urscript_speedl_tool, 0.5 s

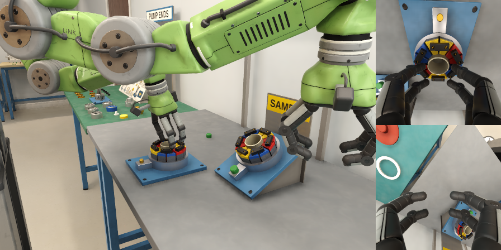R 211 182 398, 5 99 13, -93 1 36, 40, tips 18 -28 131, 18 28 131, -18 27 130, -18 -27 130. L -50 296 789, 23 97 12, -47 0 88, 50, tips 18 33 147, 18 -33 147, -18 -27 146, -18 26 146. Base. Camera 1263, 0 31 95, 100 1 0

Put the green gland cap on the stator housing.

speedl(in_tool([0.000, 0.000, 0.000, 0.00, 0.00, 0.00]), a=5) # right
rq_move(174) # right
set_thumb([0.000, 0.000, 0.000]) # right
set_index([0.000, 0.000, 0.000]) # right
set_middle([0.000, 0.000, 0.000]) # right
set_ring([0.000, 0.000, 0.000]) # right
speedl(in_tool([-0.030, 0.013, -0.040, 0.03, 0.00, 0.12]), a=5) # left
rq_move(179) # left
set_thumb([0.000, -0.015, -0.001]) # left
set_index([0.000, 0.017, 0.000]) # left
set_middle([0.000, 0.012, 0.001]) # left
set_ring([0.000, -0.011, 0.001]) # left
set_base([0.000, 0.000, 0.000])
